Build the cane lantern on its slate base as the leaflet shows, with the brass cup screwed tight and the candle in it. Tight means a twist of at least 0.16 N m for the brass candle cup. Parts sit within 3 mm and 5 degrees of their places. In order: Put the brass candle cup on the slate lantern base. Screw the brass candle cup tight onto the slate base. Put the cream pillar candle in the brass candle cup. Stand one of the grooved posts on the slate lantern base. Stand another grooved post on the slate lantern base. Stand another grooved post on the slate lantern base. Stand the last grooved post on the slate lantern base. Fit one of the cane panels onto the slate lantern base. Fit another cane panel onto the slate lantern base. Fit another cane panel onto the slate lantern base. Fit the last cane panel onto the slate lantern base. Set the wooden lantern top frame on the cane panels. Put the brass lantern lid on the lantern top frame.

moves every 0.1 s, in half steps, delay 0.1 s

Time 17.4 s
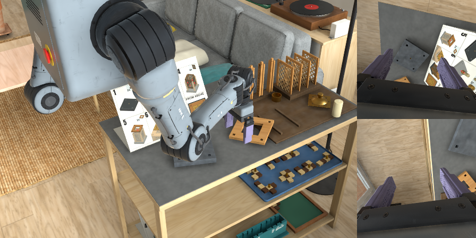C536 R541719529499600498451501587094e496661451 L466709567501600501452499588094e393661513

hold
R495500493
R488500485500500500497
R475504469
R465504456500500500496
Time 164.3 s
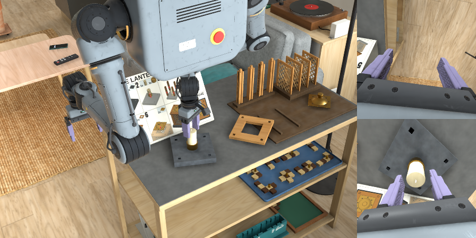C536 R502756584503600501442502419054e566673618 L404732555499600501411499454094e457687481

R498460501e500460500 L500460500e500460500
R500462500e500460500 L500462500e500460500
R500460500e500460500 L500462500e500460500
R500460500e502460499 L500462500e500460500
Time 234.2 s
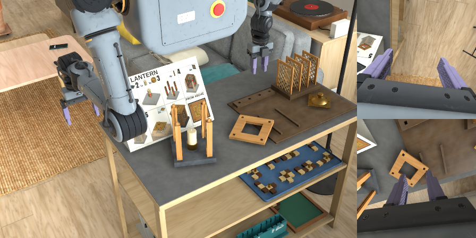C536 R577721638498600501594501534039e619596613 L404715555499600501411499454094e457667481

R556498566502494499500
R554496567502492499500
R554496567500492500500
R556498566500494500500
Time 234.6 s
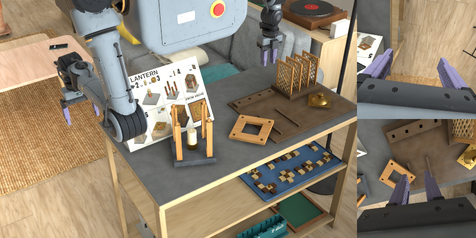C536 R589720653498600501592501539033e619596613 L404715555499600501411499454094e457667481

R557498565500494500500
R557498565500494500500
R556498566500494500497
R556498566502494499500
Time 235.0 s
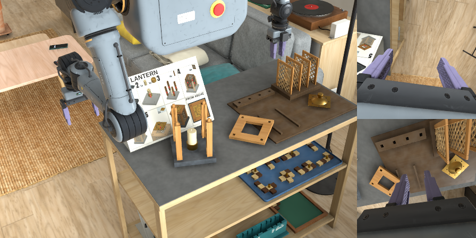C536 R602720667498600500590502544033e617598616 L404715555499600501411499454094e457667481

R554498564502494499507e471518535
R548498559500494500500
R539498551500494500500
R528502529
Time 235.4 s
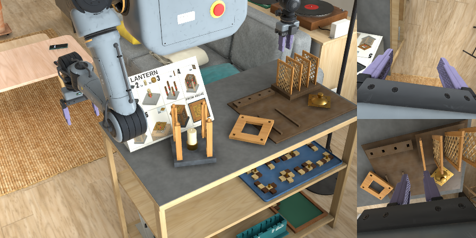C536 R613719681498600500588502548030e610603623 L404715555499600501411499454094e457667481

R516500518500498497500
R509500508
hold
R500500500
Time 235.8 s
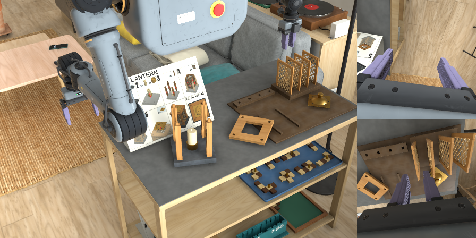C536 R616719684499600500587501549030e606605626 L404715555499600501411499454094e457667481

hold
R500502500
R500512500e502510499 L500510500e500512500
R500526500e502526499 L500528500e500528500
R500538500e502540499 L500540500e500538500
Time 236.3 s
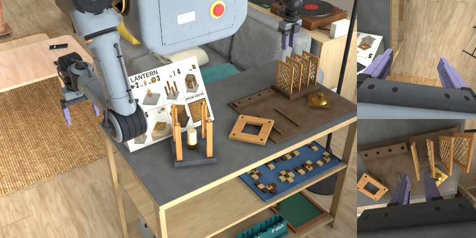C536 R616720684499600500587501549030e606606626 L404716555499600501411499454094e457668481

R500544500e500544500 L500544500e500540500
R500542500e500540500 L500540500e500540500
R500530500e503530498 L500530500e500536500
R500512500
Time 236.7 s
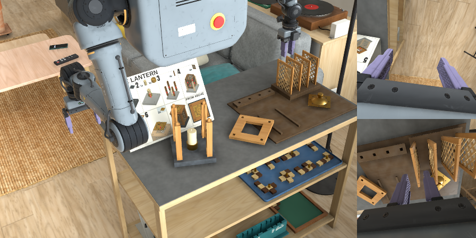C536 R616730684499600500587501549030e606615626 L404725555499600501411499454094e457677481

R500502500 L500502500
hold
hold
hold
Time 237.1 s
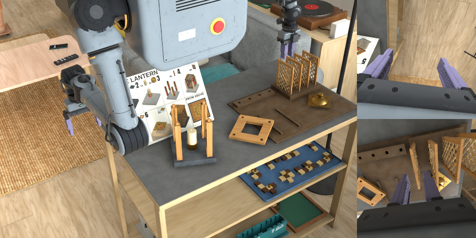C536 R616731684499600500587501549030e607617626 L404727555499600501411499454094e457679481

R500506500
R500514500
R497524500501500502500
R499532498501502502500
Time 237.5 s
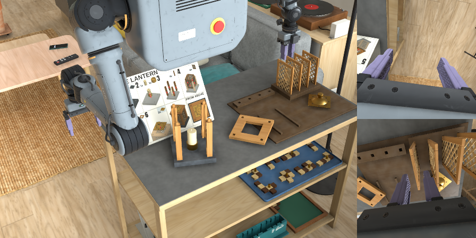C536 R616733684499600500587501549030e606618626 L404727555499600501411499454094e457679481

R502540499
R500544500
R499546498
R502544499
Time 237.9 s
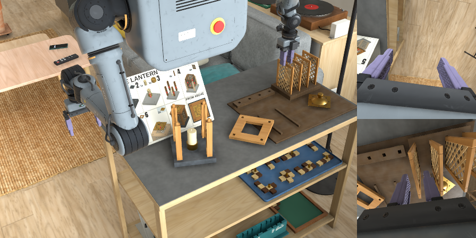C536 R616741684498600500587502548030e602624628 L404727555499600501411499454094e457679481

R503538500
R501532502
R500522500
R500512500
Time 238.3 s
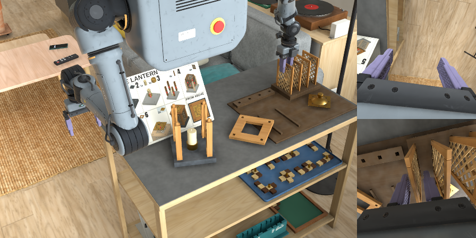C536 R616750684498600501587502548030e595632630 L404727555499600501411499454094e457679481

R501504502
hold
hold
R500500500500500500493
hold
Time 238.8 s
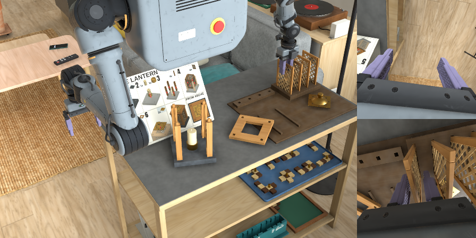C536 R616751684498600501587501548030e594634630 L404727555499600501411499454094e457679481

hold
R500500500500500500504
R500500500500500500493
hold
hold
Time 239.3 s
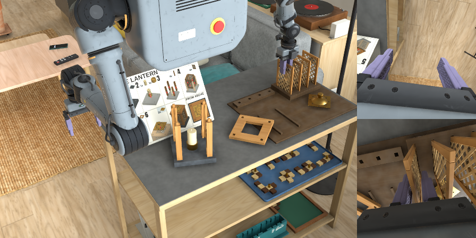C536 R616751684498600501587501548024e594634630 L404727555499600501411499454094e457679481

hold
R500500500500500500494
hold
R500500500500500500496
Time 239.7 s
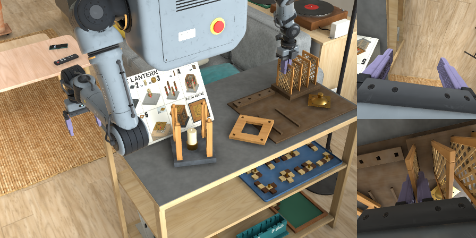C536 R616751684498600501587501548010e594634630 L404727555499600501411499454094e457679481

hold
hold
hold
R499496498 L500496500
R499484498e503482500 L500482500e500484500
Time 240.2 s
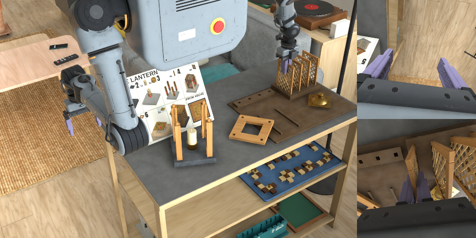C536 R616751684499600501587501549010e594634630 L404727555499600501411499454094e457679481

R497466500e500466500 L500466500e500466500
R497452502e503454500 L498454501e500458500
R499450498e507450500 L500452500e498460501
R502454499e504454499 L500456500e499460498
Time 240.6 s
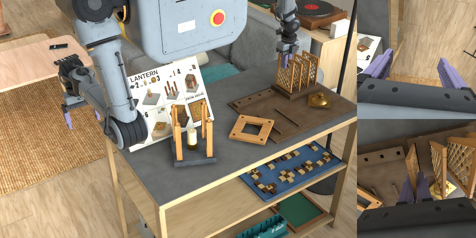C536 R616743684498600501587501549010e595627630 L404718555499600501411499454094e457673481

R503458500e502458499 L500460500e500460500
R500464500e497464500 L500464500e500460500
R500476500e488478501 L500476500e502462499
hold
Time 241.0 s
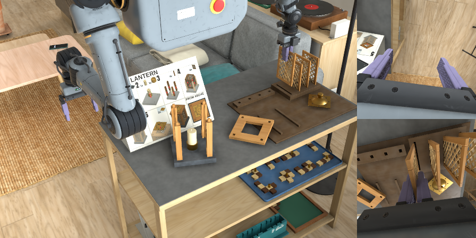C536 R616734684498600501587501548009e595617630 L404710555499600501411499454094e457665481

hold
hold
hold
hold
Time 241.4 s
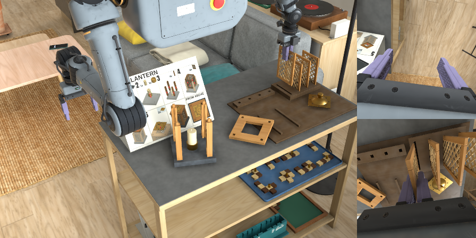C536 R616734684498600501587501548009e594617630 L404710555499600501411499454094e457662481

R492494493
R485484487
R476468478
R463458468
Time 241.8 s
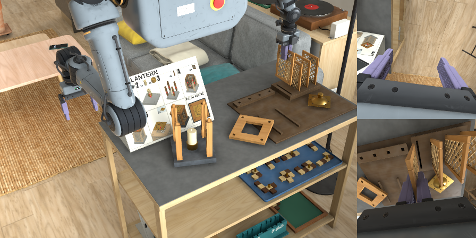C536 R614732682498600501588501548009e598613629 L404709555499600501411499454094e457662481

R452454461
R446452456
R444458450498504501500
R441464447498508501500
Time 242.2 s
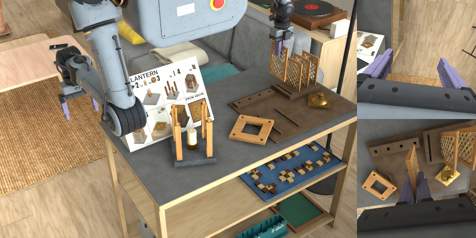C536 R603721673499600501588501548009e610600622 L404709555499600501411499454094e457662481

R437468445498508501500
R437470445498508501500
R439472443500510500500
R439472443500510500500
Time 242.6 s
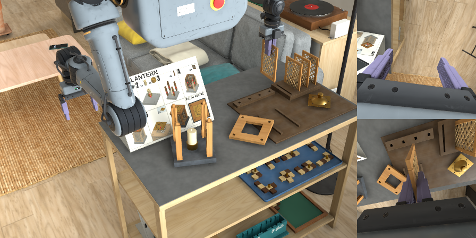C536 R589714661498600501591501542009e616593617 L404709555499600501411499454094e457662481

R437470445498508501500
R439472446498508501500
R439472446500508500500
R437470445500508500500
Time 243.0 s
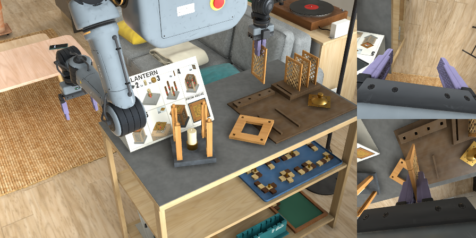C536 R574707647498600502594501535009e619589613 L404709555499600501411499454094e457662481

R437470445498510501500
R439474446498510501500
R439476446500508500500
R437478445500508500500
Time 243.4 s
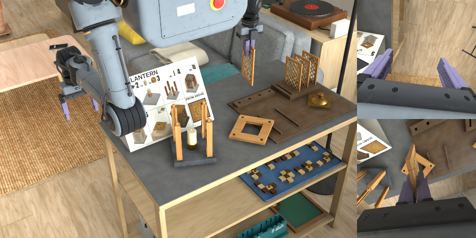C536 R562701637498600501596501529009e619589613 L404709555499600501411499454094e457662481

R436486443500506500500
R433494443500506500500
R433496443498506501500e459532539
R433498443498506501500
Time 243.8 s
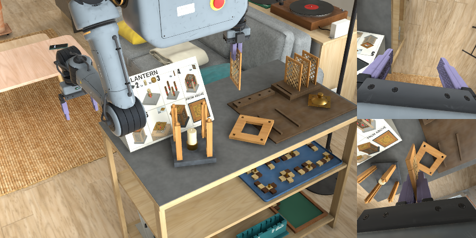C536 R547698624498600502597501524009e615594618 L404709555499600501411499454094e457662481

R433500446500506500500
R433502443499506498500
R432500444499506498500
R433498443500506500500e408546551
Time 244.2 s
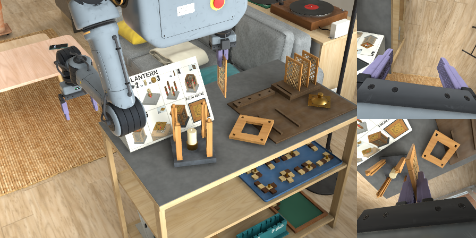C536 R531698610498600501598501519009e598607631 L404709555498600501411499454094e457662481

R432498441500506500500e390528557
R433500443500504500500e369514560
R432500441500506500500e351502556
R435498442499506498500e342492543
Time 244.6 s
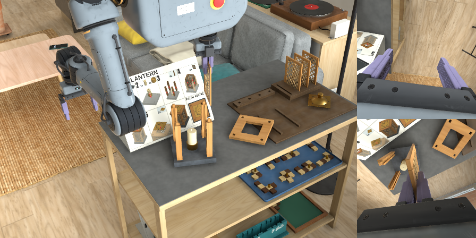C536 R517698598498600502599502515009e578611640 L404710555498600501411499454094e457662481

R442498451499506498500e354484526
R453500458e377482514
R468498469498502501500e414484506
R481498482498502501500
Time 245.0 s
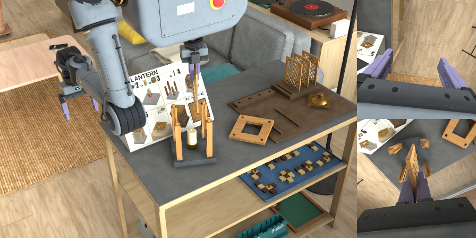C536 R506698588498600502599501512009e546609647 L404709555498600501411499454094e457662481

Re479494499
hold
hold
R500500500
R499500498
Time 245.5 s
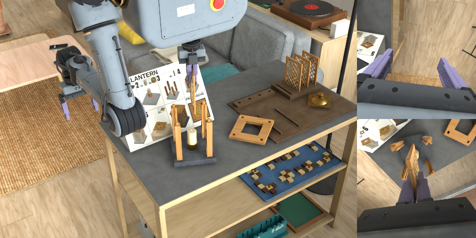C536 R504698586498600501599502511009e540608647 L404709555499600501411499454094e457663481

R494500499e486492498
R489502499e472484499
R479502496e459482496
R471502492
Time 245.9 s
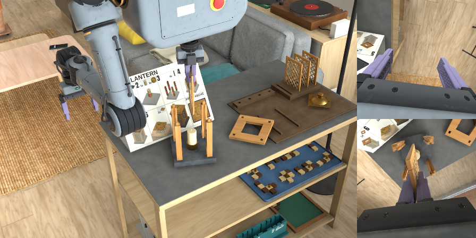C536 R502698586498600501599502511009e537606647 L404709555499600501411499454094e457662481

R464504492
R460506490
R457504490
R460504490
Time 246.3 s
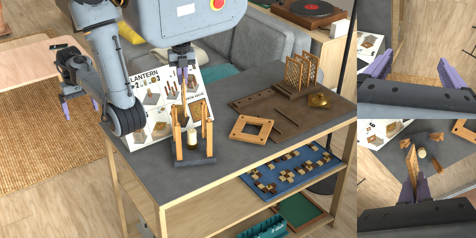C536 R493699584498600501599502511009e526606645 L404709555499600501411499454094e457662481

R467506490502500499500
R473508491
R481508492
R494506495
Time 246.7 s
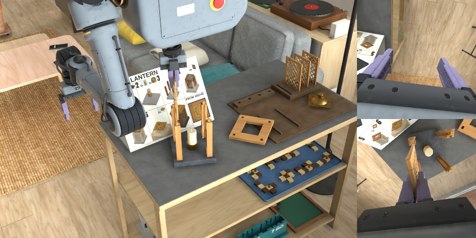C536 R487701582499600502599501511009e520607642 L404709555498600501411499454094e457662481

R499502498
hold
R498500501
hold
hold
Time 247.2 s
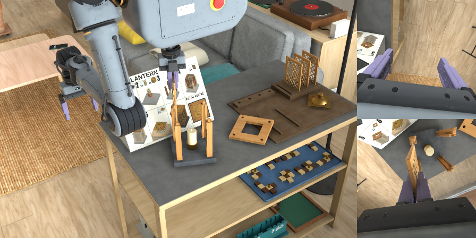C536 R486701582499600502599501511009e519608642 L404709555499600501411499454094e457662481

hold
R499502498
R499504498
R500504500
R500504500
